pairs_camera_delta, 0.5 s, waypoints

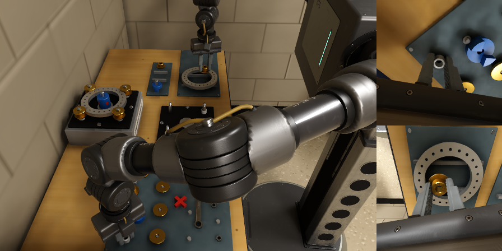R 67 -236 1207, 0 73 68, -98 14 -16, 25. L -158 277 746, 0 73 68, 77 -43 47, 19. Base. Camera 727, 0 -73 -68

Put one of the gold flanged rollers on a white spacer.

R: position x=-6 y=+119 z=-137 rotation rx=-0.2 ry=+0.0 rz=+0.0 grip=-24 | L: position x=+0 y=+0 z=+0 grip=-19 | base forward=+0 left=+0 turn_left=+0.0
